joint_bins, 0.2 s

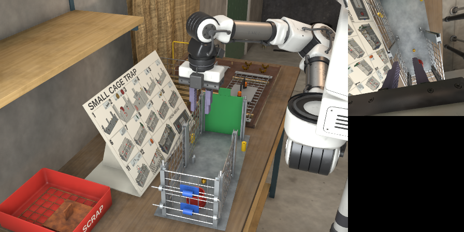R joints 88 107 -60 128 -58 101 -42, 541 -100 224, 1 0 -100, -100 0 -1, 30. Torso joints 574. Base. Camera 238 750 732, 35 -78 -51, -92 -40 -2

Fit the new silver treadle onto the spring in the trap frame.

128 128 128 128 128 128 128 70 128 127 110 128
